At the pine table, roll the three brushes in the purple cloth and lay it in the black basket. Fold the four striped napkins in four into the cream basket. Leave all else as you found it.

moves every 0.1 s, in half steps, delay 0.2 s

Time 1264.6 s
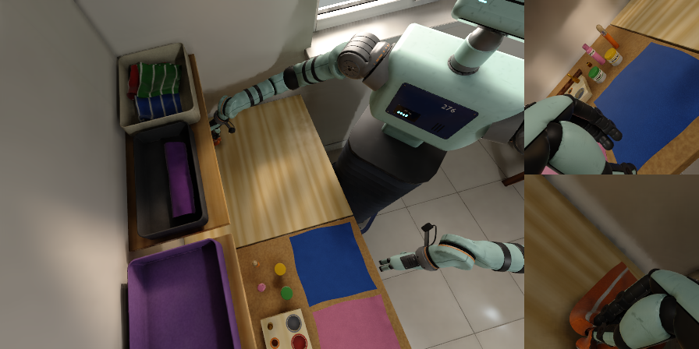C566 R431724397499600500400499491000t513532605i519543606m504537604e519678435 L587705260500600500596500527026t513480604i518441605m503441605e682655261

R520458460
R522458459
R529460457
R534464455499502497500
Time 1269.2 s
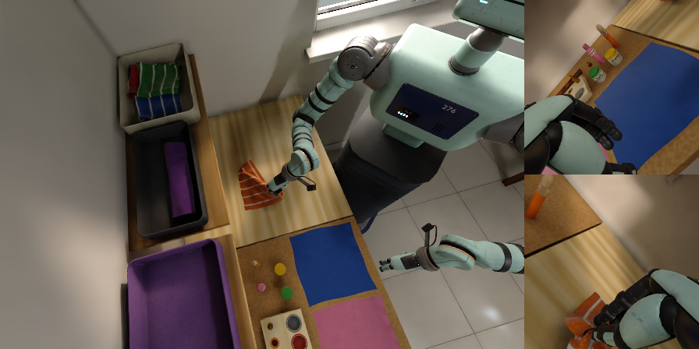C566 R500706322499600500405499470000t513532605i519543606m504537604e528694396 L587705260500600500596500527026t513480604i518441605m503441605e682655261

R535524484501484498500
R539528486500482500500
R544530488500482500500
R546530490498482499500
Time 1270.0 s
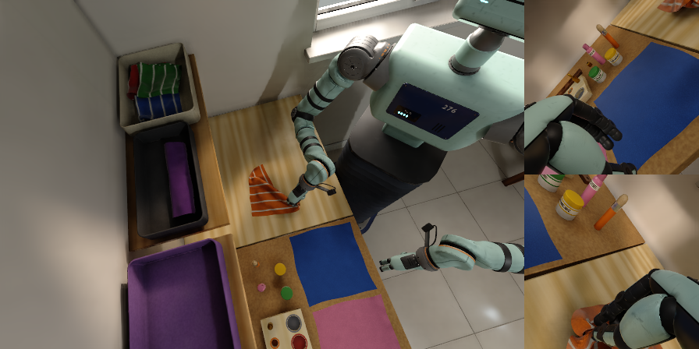C566 R517720315499600500416499446000t513532605i519543606m504537604e527694400 L587705260500600500596500527026t513480604i518441605m503441605e682654261

R532518498498486499500
R530516500498488499500
R530516500500488500500
R530516500501488498500
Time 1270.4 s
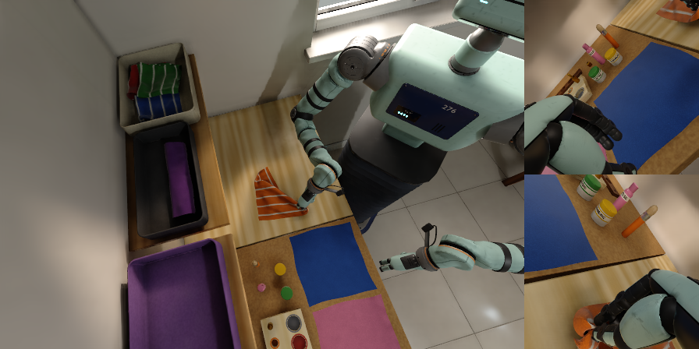C566 R526726313499600500423499436000t513532605i519543606m504537604e526694400 L587705260500600500596500527026t513480604i518441605m503441605e682655261

R528516499501490498500
R516508501500494500500
R506500502
hold
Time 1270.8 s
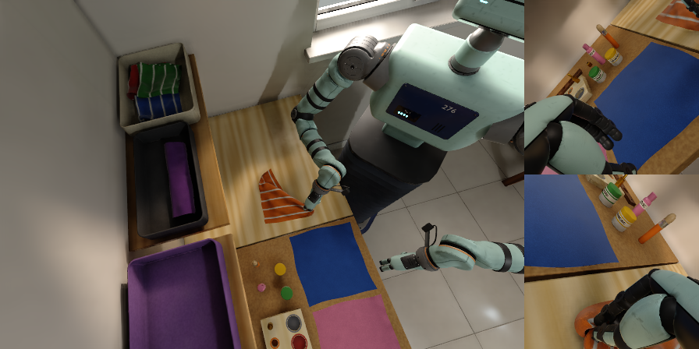C566 R532730313500600500429500430000t513532605i519543606m504537604e527694400 L587705260500600500596500527026t513480604i518441605m503441605e682655261

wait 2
Rt500505498i499498499m500505501
Rt500495499i499508500m499512501
Rt500487500i500515500m499520502
Rt500485500i499515499m499516501
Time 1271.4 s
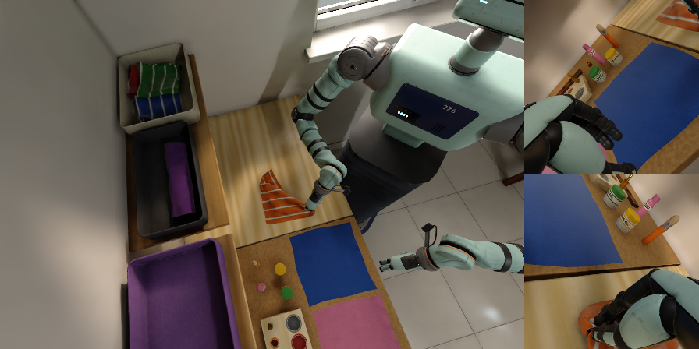C566 R533731313499600500429499429000t513533605i519544606m504537604e527694401 L587705260500600500596500527026t513480604i518441605m503441605e682655261

Rt500490500m500513500
Ri499504500m500506500
Ri500501500
hold
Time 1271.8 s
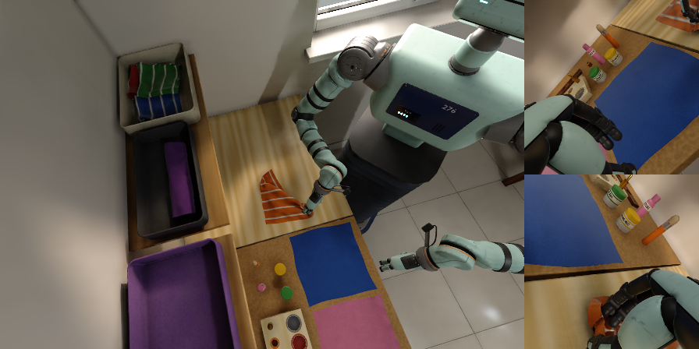C566 R533731313500600500429499429024t513520604i518558605m503556605e527694401 L587705260500600500596500527026t513480604i518441605m503441605e682655261

hold
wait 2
R499486502
R499476504500504500500
R497474503
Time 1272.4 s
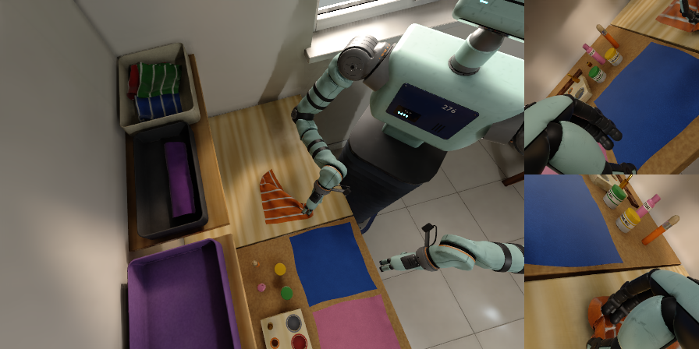C566 R533731313500600500429500429027t513519604i518559605m503559605e527694401 L587705260500600500596500527026t513480604i518441605m503441605e682655261

R497472503500506500500e502500494
R484468505500512500500
R468466506500520500500
R464466507500522500500
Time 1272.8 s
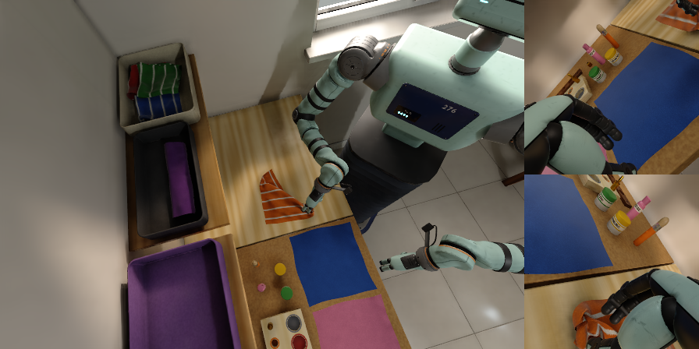C566 R532725313500600500426500433027t513519604i518559605m503559605e528695400 L587705260500600500596500527026t513480604i518441605m503441605e682655261

R465466505500522500500
R465466505499524502500
R469468504499522502500
R480478504500512500500
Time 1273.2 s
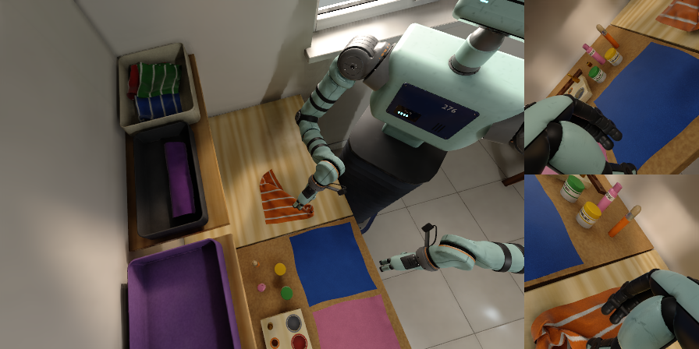C566 R524718314500600500416500446027t513519604i518559605m503559605e531696398 L587705260500600500596500527026t513480604i518441605m503441605e682654261

hold
hold
hold
B500501497
B501503489
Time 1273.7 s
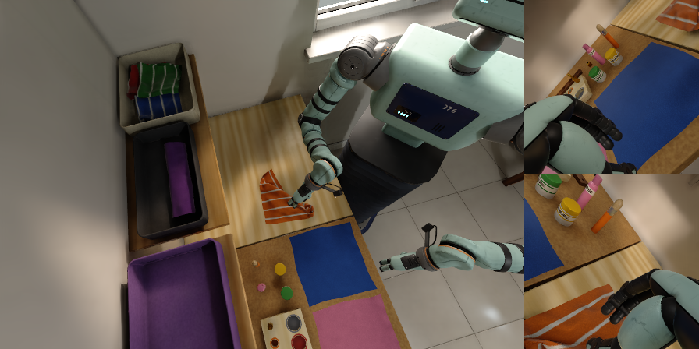C566 R520714314500600500412500452027t513519604i518559605m503559605e534697395 L587705260500600500596500527026t513480604i518441605m503441605e682654261

B502506477
B503509465
B505511454
B506514444
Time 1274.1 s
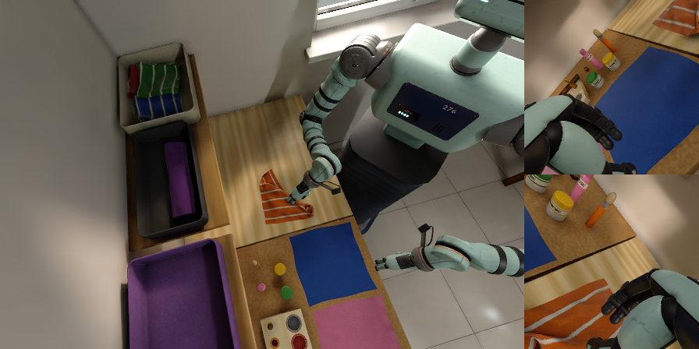C566 R518714318500600500410500457027t513519604i518559605m503559605e535697397 L582705260500600500597500523026t513480604i518441605m503441605e679654257

B507516436
B507517430
B507518426
B508518425
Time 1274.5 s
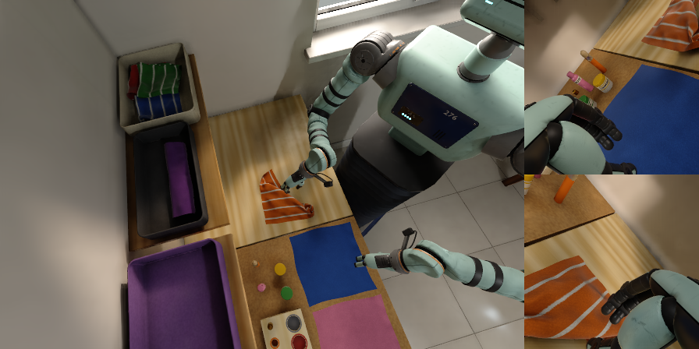C566 R514714330500600500404500474027t513519604i518559605m503559605e544697404 L566705261500600500600500505026t513480604i518441605m503441605e662655243

B508518426
B508518427
B507517432
B506515439
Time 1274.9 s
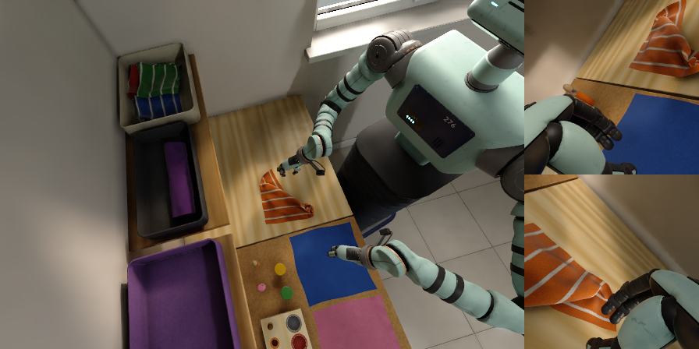C566 R512714346500600500400500496027t513519604i518559605m503559605e558697412 L547705268500600500598500482026t513480604i518441605m503441605e636654228

B505513447
B505511456
B503508468
B502505480
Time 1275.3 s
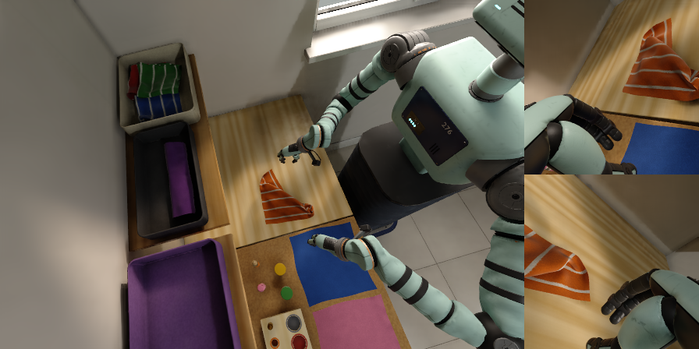C566 R512714359500600500401500515027t513519604i518559605m503559605e570697416 L533705276500600500593500464026t513480604i518441605m503441605e612654220

B501502491
hold
hold
hold
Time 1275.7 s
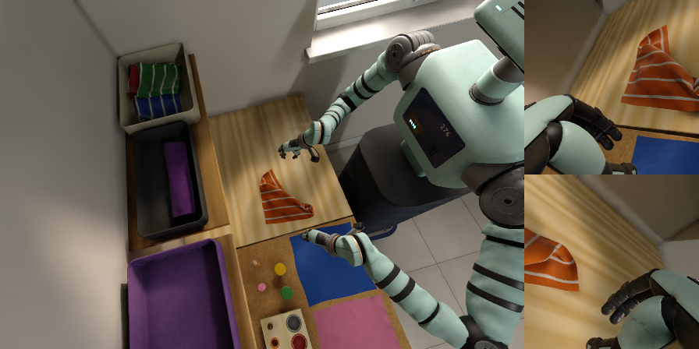C566 R513714363500600500402500520027t513519604i518559605m503559605e575697417 L529705279500600500591500460026t513480604i518441605m503441605e603654218

hold
R489504496500510500500t500502500i500498500m500498500 L476510515500494500500t500498500i500502500m500502500
R478512490500522500500t500504500i500497500 L453520533500488500500t500495499i500503499
R473514491500526500500t500502500i500498500 L445524538500486500500t500498500i500502500
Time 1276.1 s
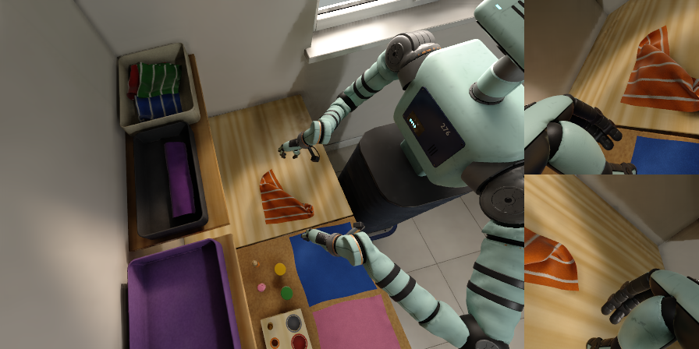C566 R512715363500600500402500521027t513519604i518559605m503559605e575697417 L528706279500600500592500460026t513480604i518441605m503441605e603654218

R473512491499526502500t500505499i500497499m500498499 L443524538500486500500t500496499i500503499m500502499
R473512491499526502500t500499500i500501500m501500500 L445524538499488502500t500501501i500500501m501500500
R475512492502526501500i500501500m500501500 L447524539499488502500t500501500
R475512492502524501500m500501501 L447524537499486502500
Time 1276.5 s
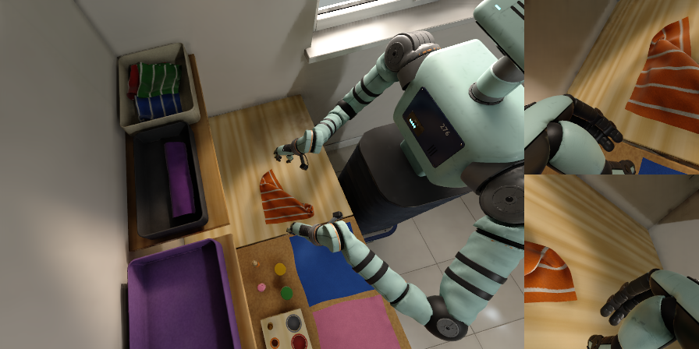C566 R506718360500600499408500539020t513523604i518556605m503557605e573698408 L516712287501600500595499470020t513477604i518445605m503444605e593663227

R474512489499526502500e478492465 L445522536499486502500
R476514490499530502500 L451524532499486502500
R478514490499530502500 L462526525499488502500m499500500
R480514489499532502500 L467526523499488502500
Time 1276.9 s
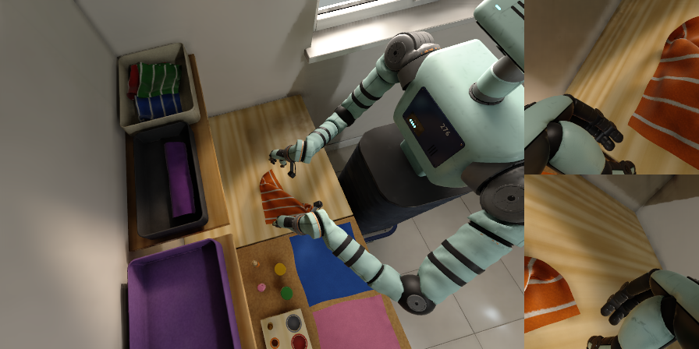C566 R500722358500600500418500557023t513521604i518557605m503558606e570697399 L504718295501600500598499479022t513478604i518444606m504443605e583668239

R480516489500532500500 L467524523499488502500
R481516487500532500500 L466524524499488502500
R483514488501530503500e472476463 L467522523499488502500
R489506494501518503500e478484484 L481512513499492502500
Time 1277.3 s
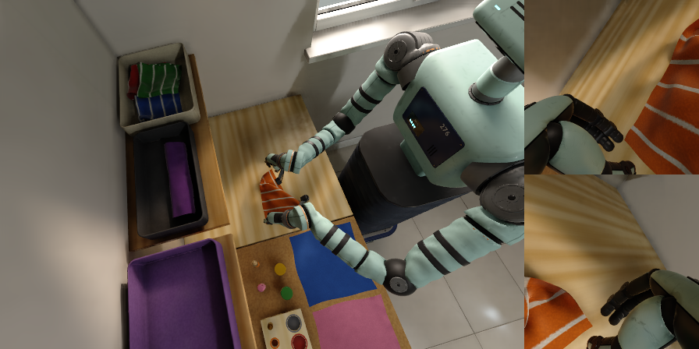C566 R495726355500600500435500576023t513521604i518557605m503558606e567694388 L496724300501600500599499488022t513478604i518444606m503443605e577672249

R498498499500506500500
L501496503
hold
hold
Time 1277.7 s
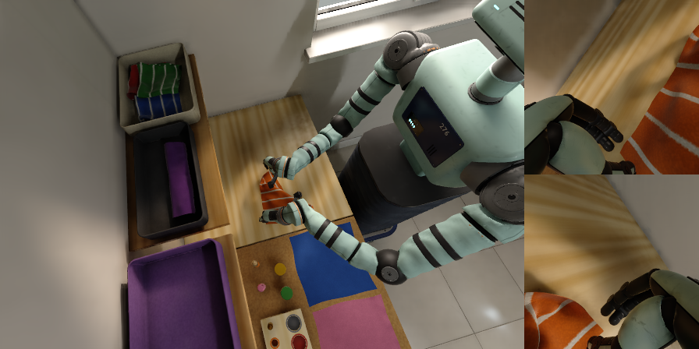C566 R493728354500600501444499583023t513521604i518557605m503558606e563691383 L492727302500600500600500493022t513478604i518444606m503443605e574673255

hold
hold
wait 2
R503506499 L499504502500498500500
R501514498500502500500e489496507 L497512501500494500500
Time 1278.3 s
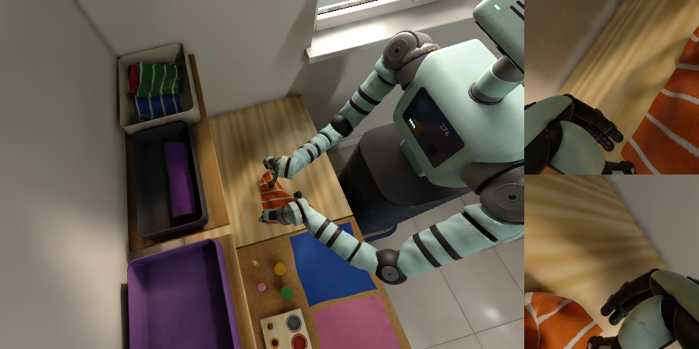C566 R493728354500600501444499583023t513521604i518557605m503558606e563691383 L492727302500600500600500493022t513478604i518444606m503443605e574673256

R501516498500504500500e485494508 L497516503500494500500
R501514498e487494506 L497516501500494500500
R503514499500502500500 L499514502500494500500
R503514499499504502500 L499514502499494502500
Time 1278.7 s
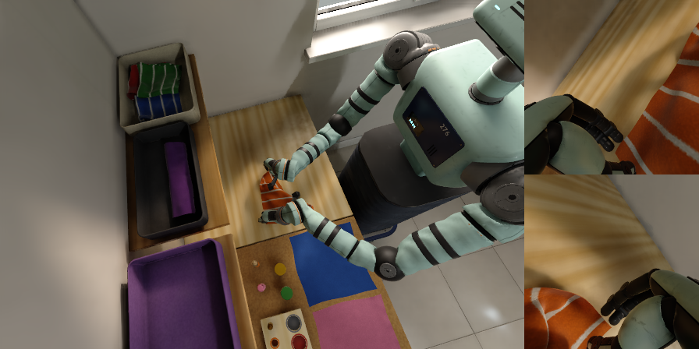C566 R492731353500600501445499584023t513521604i518557605m503558606e562691384 L491730302500600500600500496022t513478604i518444606m503443605e573674258

R503508499 L500508500
Li500499500
Rm500500499
hold
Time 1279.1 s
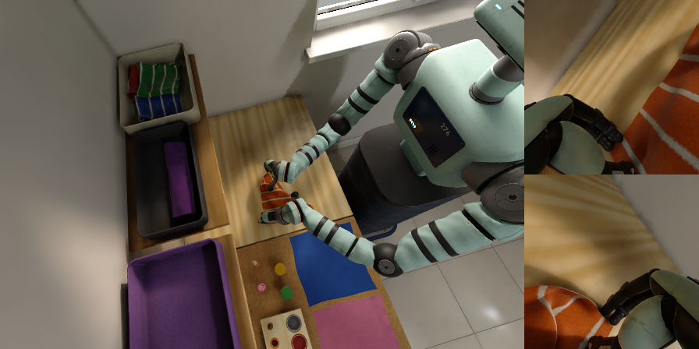C566 R493733353499600501447499585023t513522604i518557605m503557606e561690384 L490732303499600500600501500022t513478604i518444606m503443605e573675260

Rt500502500i500498500m500496499 Lt500498501i500504500m500503500
Rt500503500i500496500m500496500 Lt500496500i500505500m500505500
Li500506500
Rt500503500i500496500m500496500 Lt500494500i500506500m500505500
Rt500503500i500496500m500496500 L502502501i500506500m500505500
